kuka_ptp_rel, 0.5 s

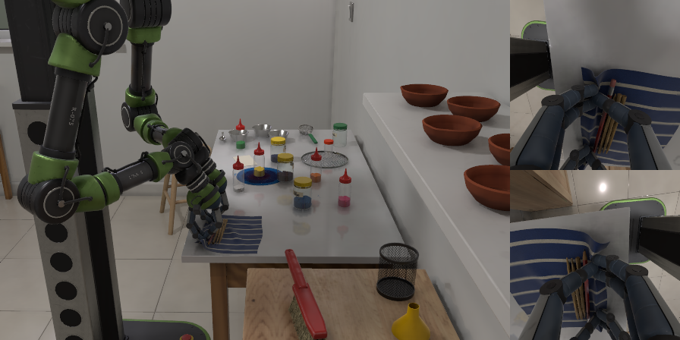R joints -50 -29 124 -30 -70 -127, 271 -71 21, -3 0 -100, -100 -2 3, 0, tips 0 -5 143, 12 5 145, -12 3 144. L joints -53 -26 121 -32 -73 -122, 273 51 15, -2 0 -100, 100 2 -2, 0, tips 0 4 142, 12 -4 144, -12 -5 144. Torso joints 618. Base. Camera 507 -1347 728, -7 93 -37, 100 7 -1

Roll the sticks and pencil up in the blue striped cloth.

R: PTP_REL {A1 0.48, A2 0.68, A3 0.78, A4 0.72, A5 -1.28, A6 -1.32}
L: PTP_REL {A1 0.74, A2 0.46, A3 1.09, A4 0.94, A5 -1.32, A6 -1.65}
L: SET_thumb({thumb_x 0.0, thumb_y -1.2, thumb_z -0.1})
L: SET_index({index_x 0.0, index_y 1.0, index_z -0.1})
L: SET_middle({middle_x 0.0, middle_y 2.3, middle_z -0.6})
